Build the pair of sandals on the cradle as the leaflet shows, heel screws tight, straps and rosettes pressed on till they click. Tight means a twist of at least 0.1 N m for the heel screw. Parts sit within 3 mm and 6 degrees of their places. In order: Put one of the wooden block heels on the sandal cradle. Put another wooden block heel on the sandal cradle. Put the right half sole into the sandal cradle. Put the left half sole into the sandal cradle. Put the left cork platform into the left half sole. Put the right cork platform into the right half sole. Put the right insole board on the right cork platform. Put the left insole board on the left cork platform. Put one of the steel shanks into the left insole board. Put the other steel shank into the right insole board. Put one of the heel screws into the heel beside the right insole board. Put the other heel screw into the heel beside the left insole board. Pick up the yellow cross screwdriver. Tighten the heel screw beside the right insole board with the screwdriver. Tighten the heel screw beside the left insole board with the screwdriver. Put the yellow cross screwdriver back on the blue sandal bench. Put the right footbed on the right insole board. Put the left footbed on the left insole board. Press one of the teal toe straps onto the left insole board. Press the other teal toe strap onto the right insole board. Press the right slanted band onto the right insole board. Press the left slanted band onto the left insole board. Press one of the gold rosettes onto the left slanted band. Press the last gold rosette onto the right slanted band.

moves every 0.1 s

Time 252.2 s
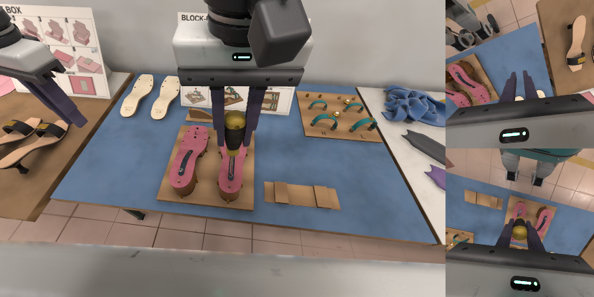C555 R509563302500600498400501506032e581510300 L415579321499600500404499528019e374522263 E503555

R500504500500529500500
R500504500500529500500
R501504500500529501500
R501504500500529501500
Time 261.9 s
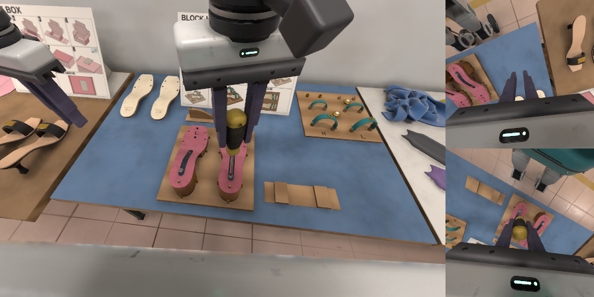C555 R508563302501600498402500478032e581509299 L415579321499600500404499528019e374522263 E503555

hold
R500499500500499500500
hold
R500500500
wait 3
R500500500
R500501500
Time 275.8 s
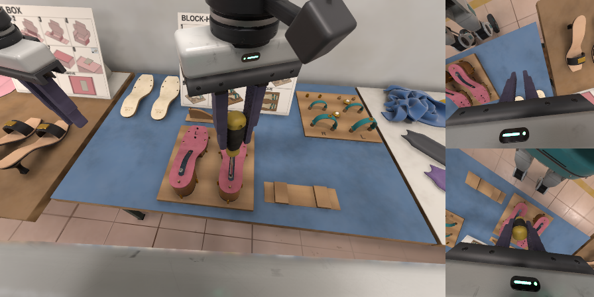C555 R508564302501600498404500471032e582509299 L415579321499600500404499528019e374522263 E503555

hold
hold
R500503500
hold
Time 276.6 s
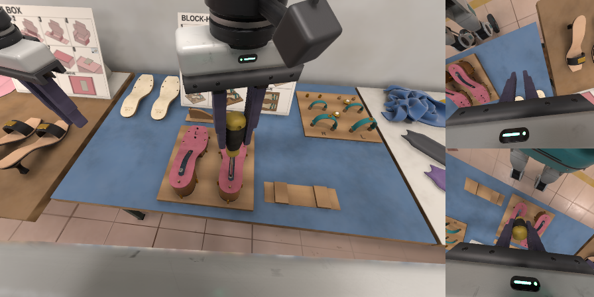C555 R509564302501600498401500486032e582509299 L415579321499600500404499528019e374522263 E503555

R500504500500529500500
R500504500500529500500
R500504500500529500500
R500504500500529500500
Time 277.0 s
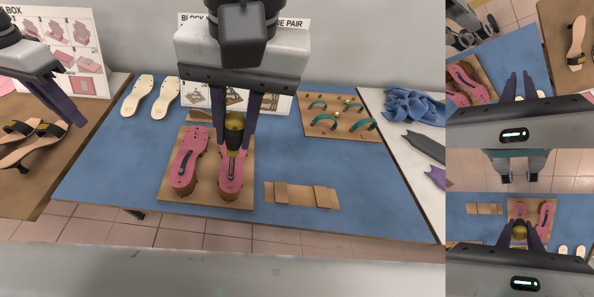C555 R509564301500600498404500529032e582506298 L415579321499600500404499528019e374522263 E503555

R500503500500529500500
R500504500500529500500
R500504500500529500500
R500504500500529500500
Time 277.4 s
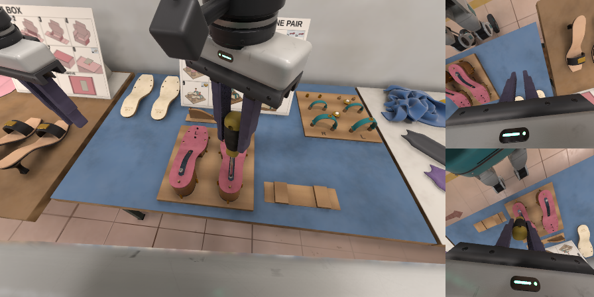C555 R510564301499600498425500567032e582503297 L415579321499600500404499528019e374522263 E503555

R501504500500529501500
R501504500500529501500
R500504500500529500500
R500504500500529500500
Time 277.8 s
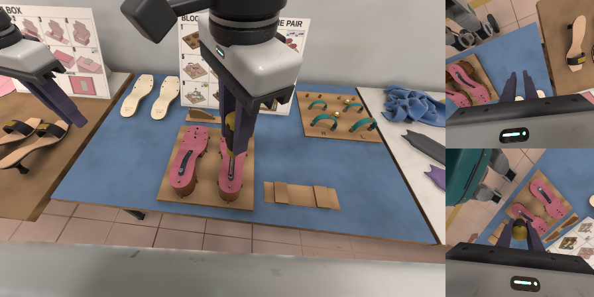C555 R510564300498600499460500592032e582501295 L415579321499600500404499528019e374522263 E503555

R500504500500529500500
R500504500500529500500
R500504500500529500500
R500504500500529500500
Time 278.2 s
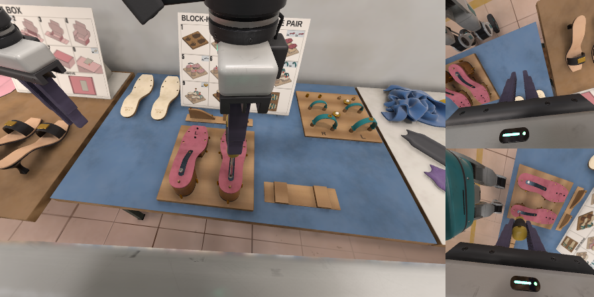C555 R509564299498600500503500600032e582498294 L415579321499600500404499528019e374522263 E503555

R500504500500529500500
R500504500500529500500
R500504500500529500500
R500504500500529500500
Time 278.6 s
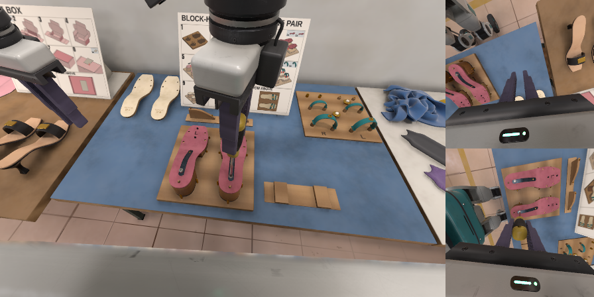C555 R509564299498600501544500590032e582494292 L415579321499600500404499528019e374522263 E503555

R500504500500529500500
R500504500500530500500
R500504500500530500500
R500504500500529500500
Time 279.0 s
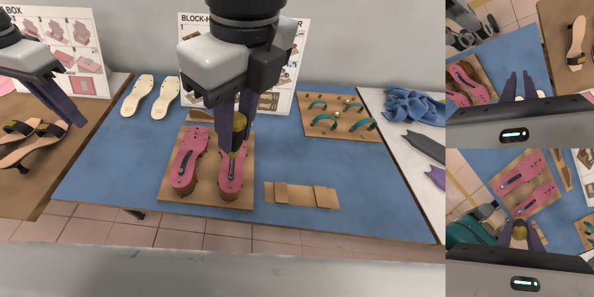C555 R508564298498600502578500562032e582491290 L415579321499600500404499528019e374522263 E503555

R500504500500529500500
R500504500500526500500
R500504500500519500500
R500504500500513500500
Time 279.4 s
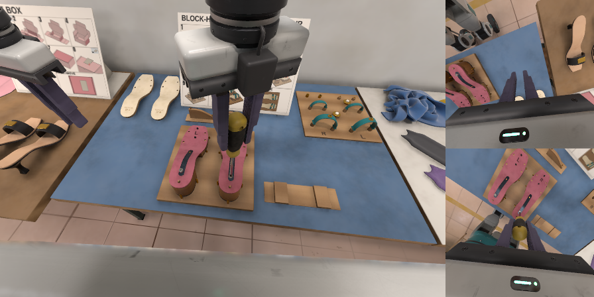C555 R507564298499600502594500534032e581488288 L415579321499600500404499528019e374522263 E503555

R500504500500510500500
R500500500500500500500
R500500500500496500500
hold
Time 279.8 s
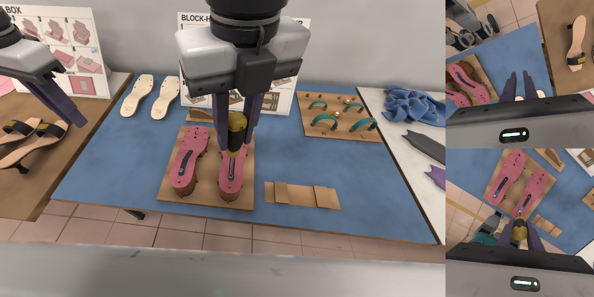C555 R507564298499600502594500533032e581488287 L415579321499600500404499528019e374522263 E503555

hold
hold
R500494500
R499487501
R494482501
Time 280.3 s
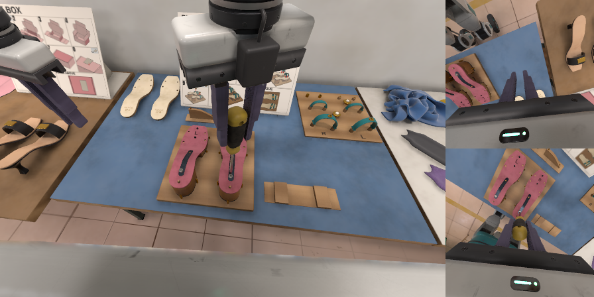C555 R507560299499600502594500533032e581487287 L415579321499600500404499528019e374522263 E503555

R487482502
R477489503
R468496502501500500500
R464500502
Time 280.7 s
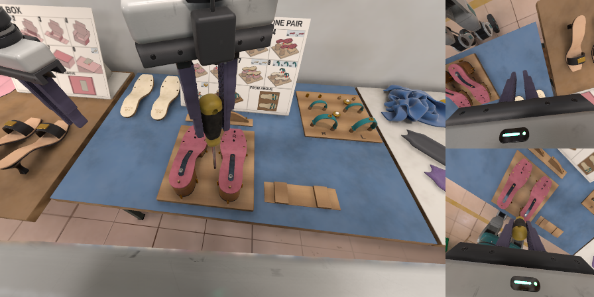C555 R496556299500600502594500533032e572486287 L415579321499600500404499528019e374522263 E503555

R464500503
R465500504
R466501504
R471504503
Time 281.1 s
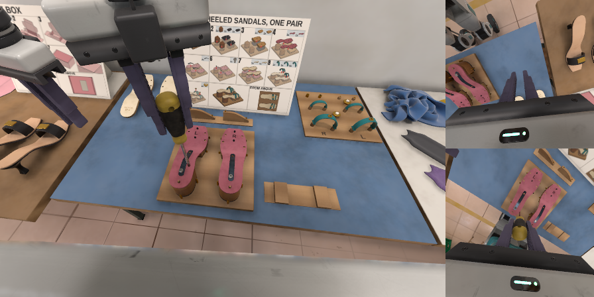C555 R481557301500600502594500533032e556487289 L415579321499600500404499528019e374522263 E503555

R478506503
R489509502
R497510501
R500507500
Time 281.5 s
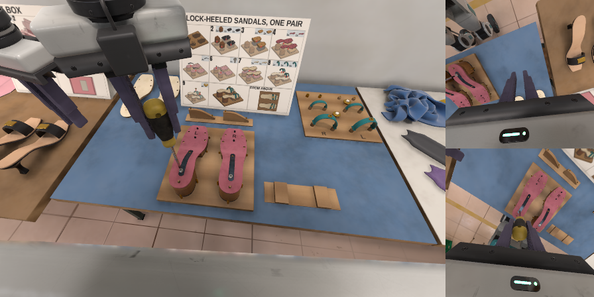C555 R476561301499600503594500533032e551489289 L415579321499600500404499528019e374522263 E503555

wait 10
R500499500
hold
R500499500
hold
hold
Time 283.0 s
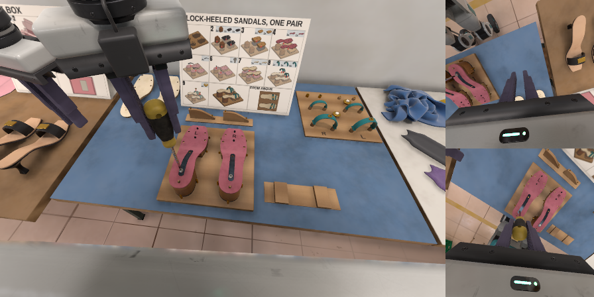C555 R477560301499600503594500533032e551489289 L415579321499600500404499528019e374522263 E503555

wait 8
R500501500
hold
R500502500
R500502500
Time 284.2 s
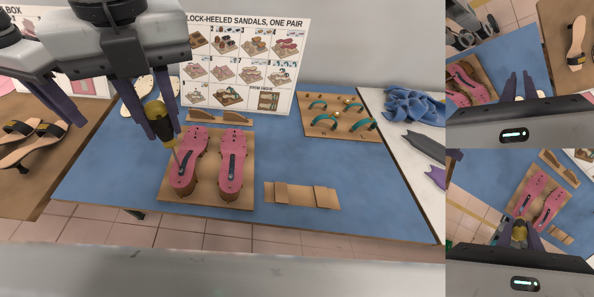C555 R477561301499600503594500533032e551489289 L415579321499600500404499528019e374522263 E503555

R500502500
hold
R500501500
R500502500
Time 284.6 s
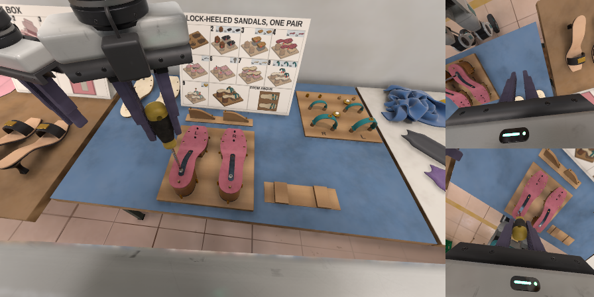C555 R476562301499600503594500533032e551490290 L415579321499600500404499528019e374522263 E503555

R500502500
R500502500
hold
R500502500
hold
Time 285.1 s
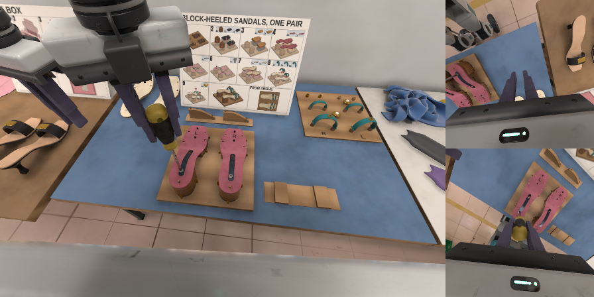C555 R476563301499600502594500533032e551490290 L415579321499600500404499528019e374522263 E503555

hold
hold
R500500500500500500500
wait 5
R500501500
hold
R500502500
hold
hold
R500502501
hold
hold
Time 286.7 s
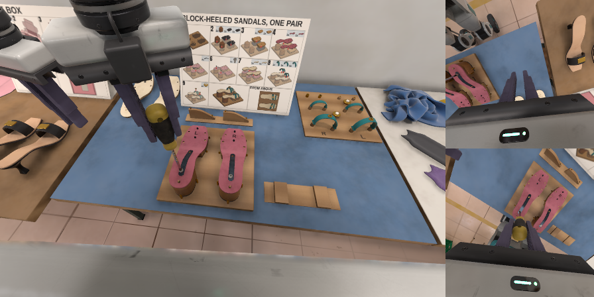C555 R476563301499600502594500533032e551490290 L415579321499600500404499528019e374522263 E503555

hold
hold
R500502500
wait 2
R500501499
hold
R500502500
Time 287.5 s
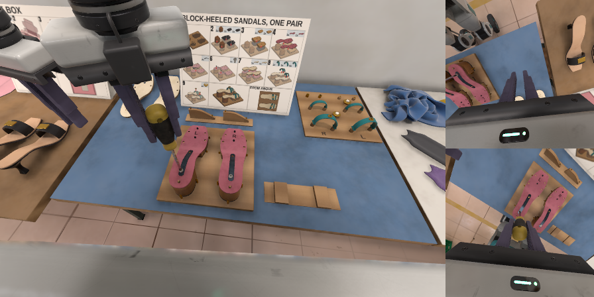C555 R476563301499600503594500533032e551490290 L415579321499600500404499528019e374522263 E503555

hold
hold
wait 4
R501502501
hold
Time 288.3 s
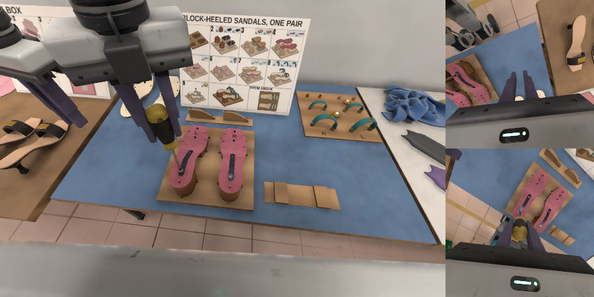C555 R476563301499600503594500533032e551490290 L415579321499600500404499528019e374522263 E503555

R500501500
R500502500
hold
R500502500
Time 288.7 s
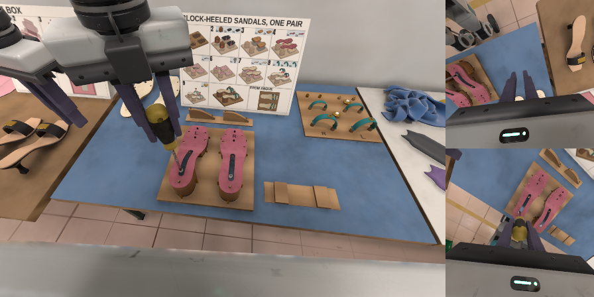C555 R476563301499600503594500533032e551490290 L415579321499600500404499528019e374522263 E503555

R499502500
hold
hold
hold
R500501500
hold
R500502500
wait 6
R500499500
hold
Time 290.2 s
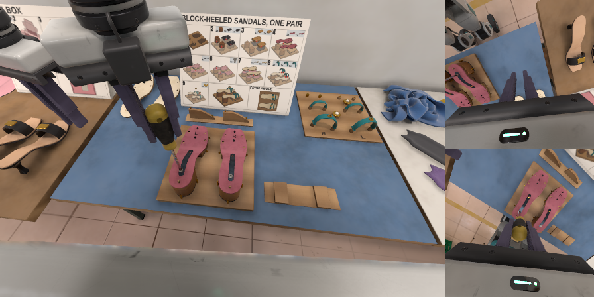C555 R476563301499600503594500533032e551490290 L415579321499600500404499528019e374522263 E503555

R500498500
R500497500
hold
hold
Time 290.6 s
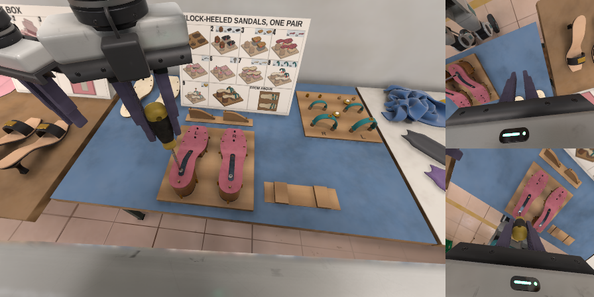C555 R476562301499600503594500533032e551490290 L415579321499600500404499528019e374522263 E503555

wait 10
R501499500
hold
hold
hold
R500500500
hold
hold
hold
R500499500
R500498500
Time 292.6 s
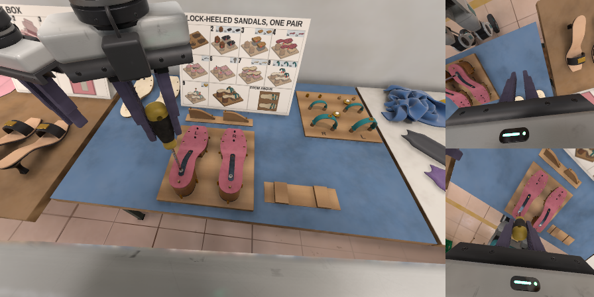C555 R477562301499600503594500533032e551490290 L415579321499600500404499528019e374522263 E503555

R500497500
R500497500
R500497500
hold
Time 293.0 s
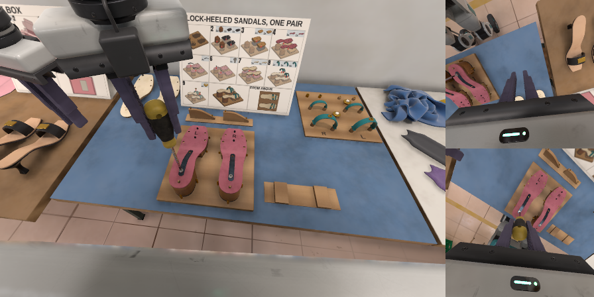C555 R477560301499600503594500533032e551489289 L415579321499600500404499528019e374522263 E503555

hold
hold
R500500501499490500500
R500500501499473500500
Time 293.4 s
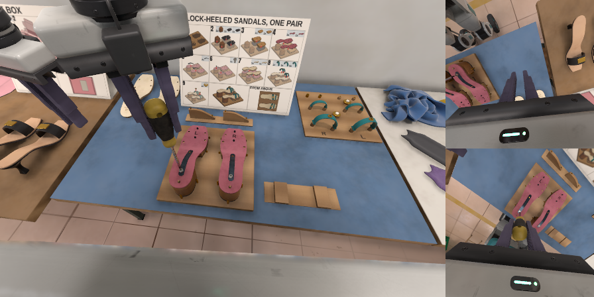C555 R477560301499600502590500544032e551490290 L415579321499600500404499528019e374522263 E503555

R500500500500462500500
R500500500500459500500
R500500500500458500500
R499500500500458500500
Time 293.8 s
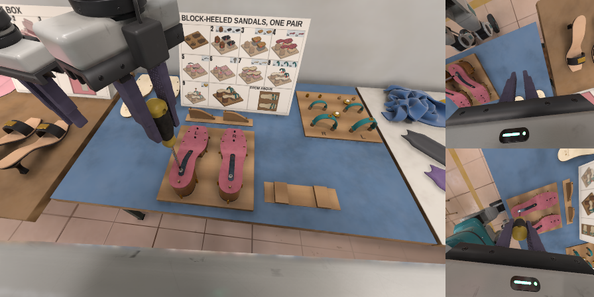C555 R478560301498600501547500588032e551495293 L415579321499600500404499528019e374522263 E503555

R500500500500458500500
R500500500500458500500
R500500500500458500500
R500500499500458500500
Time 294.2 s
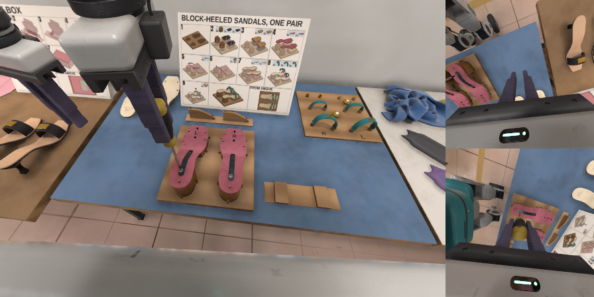C555 R479560302498600499486500599032e551500296 L415579321499600500404499528019e374522263 E503555

R500500499500458500500e499506503
R501500500500458500500
R501500500500457500500
R500500500500457500500
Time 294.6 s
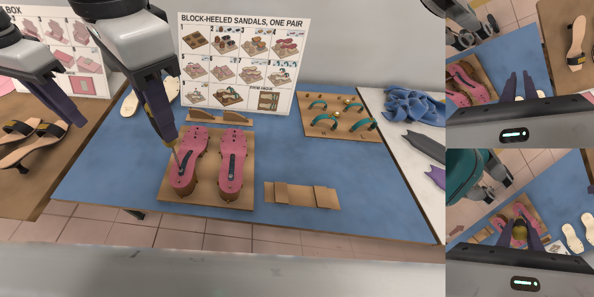C555 R479560303498600498429500570032e551503298 L415579321499600500404499528019e374522263 E503555

R499500500500458499500
R498500500500458499500
R500500500500458500500
R500500500500458500500e502505502
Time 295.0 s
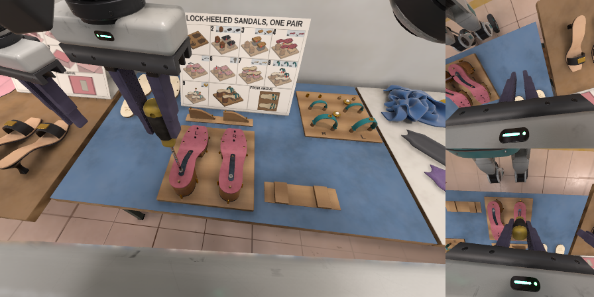C555 R478560304500600498401500514032e550507299 L415579321499600500404499528019e374522263 E503555

R501500500500458500500e502496499
R501499500500458500500
R500499500500467500500
R500500500500484500500
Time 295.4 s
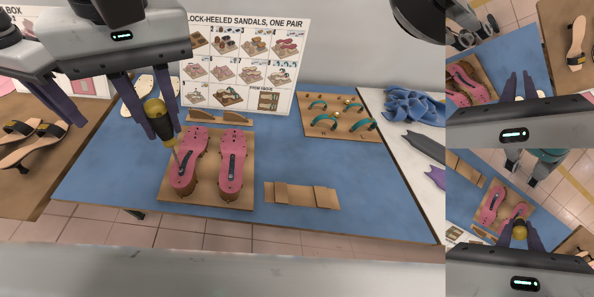C555 R478560305501600498408500462032e551507299 L415579321499600500404499528019e374522263 E503555

hold
hold
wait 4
R499500500
hold
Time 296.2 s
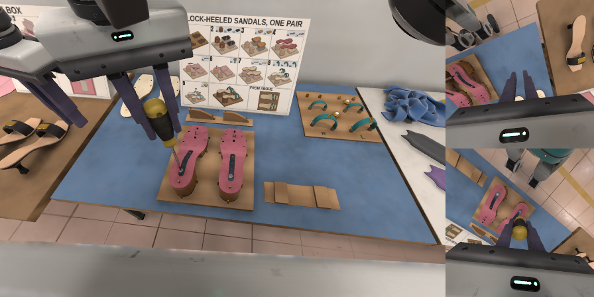C555 R477561305501600498408500461032e551508300 L415579321499600500404499528019e374522263 E503555

hold
R500500500500499500500
hold
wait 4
R500501500
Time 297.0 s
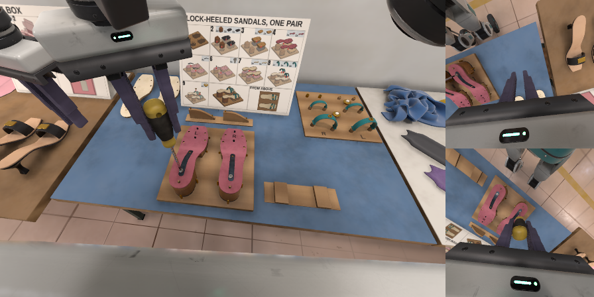C555 R477561305501600498408500460032e551508300 L415579321499600500404499528019e374522263 E503555

R500502500
R500503500
R500503500
R500502500
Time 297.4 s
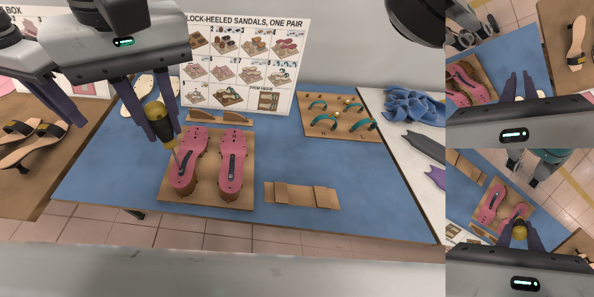C555 R477562305501600498408500460032e551508300 L415579321499600500404499528019e374522263 E503555

R500502500
R500502500
R500503500
R500503500
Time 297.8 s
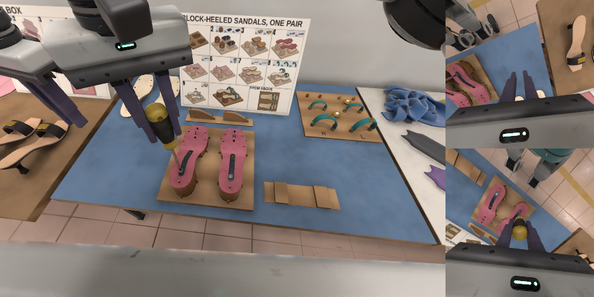C555 R477563305501600498408500460032e551509300 L415579321499600500404499528019e374522263 E503555

R501503500
hold
R499500501
hold
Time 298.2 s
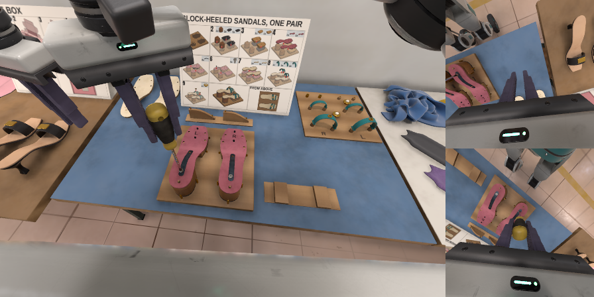C555 R477563305501600498408500460032e551509300 L415580321499600500404499528019e373522263 E503555

hold
hold
R500500500
R500500500500500500500
hold
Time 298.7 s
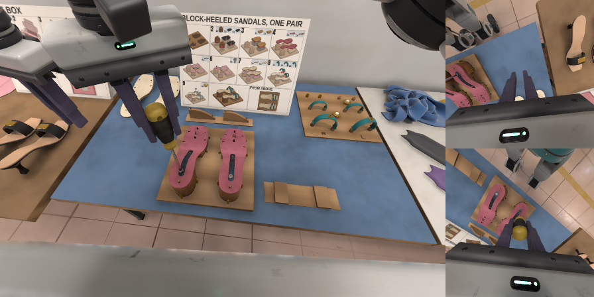C555 R477563305501600498408500460032e550509300 L415579321499600500404499528019e374522263 E503555

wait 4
R500501500
hold
R500502500
R500502500500502500500
R500502500500505500500
R500502500500507500500
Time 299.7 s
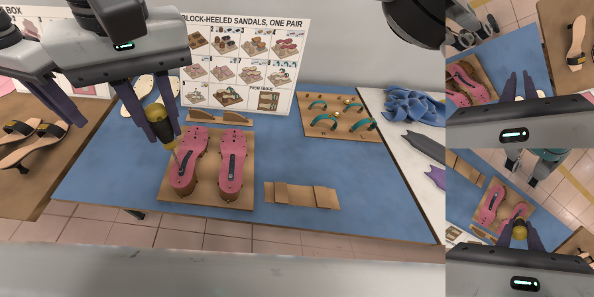C555 R477563305501600498406501465032e550509300 L415579321499600500404499528019e374522263 E503555

R500502500500508500500
R500502500500508500500
R500501500500508500500
R500502501499508500500
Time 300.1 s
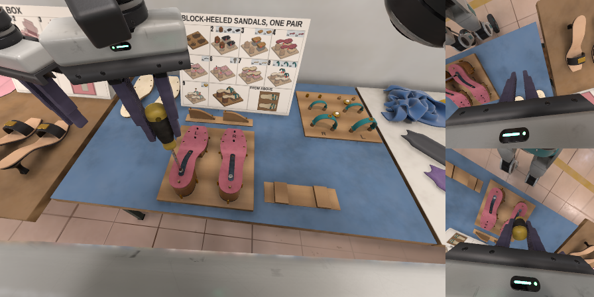C555 R477563305501600498403501476032e550508300 L415580321499600500404499528019e374522263 E503555

R500502501499509500500
R500501500500509500500
R500502500500508500500
R500502500500508500500
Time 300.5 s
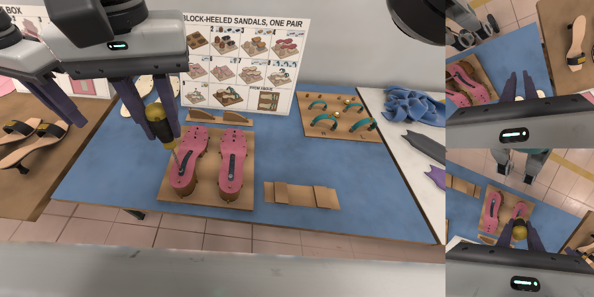C555 R478563305501600498401501489032e550508300 L415579321499600500404499528019e374522263 E503555

R500502500500508500500
R500501500500508500500
R500502500500508500500
R500502500500508500500
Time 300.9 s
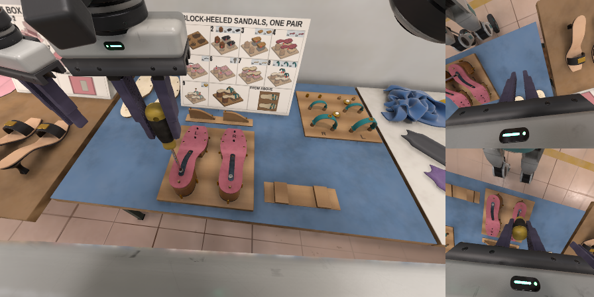C555 R478563305501600498400501501032e550507299 L415579321499600500404499528019e374522263 E503555

R500501500500508500500
R500502500500508500500
R500502500500508500500
R500502500500508500500
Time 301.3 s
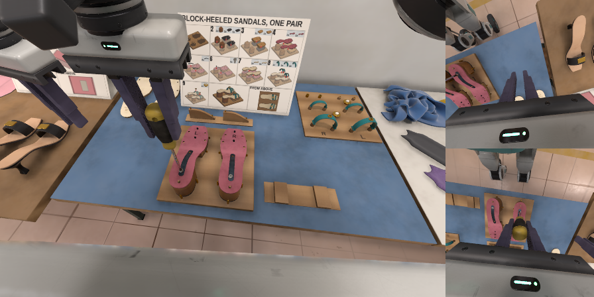C555 R478563305500600498401501513032e550506299 L415579321499600500404499528019e374522263 E503555

R500501500500508500500
R500501500500508500500
R500502500500508500500
R500502500500508500500
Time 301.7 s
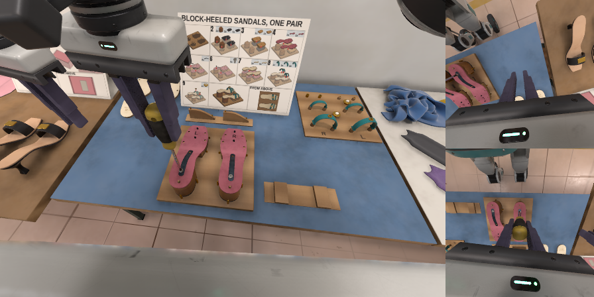C555 R478563304500600498403501525032e550506299 L415579321499600500404499528019e374522263 E503555

R500502500500508500500
R500501500500508500500
R500501500500508500500
R500502500500508500500
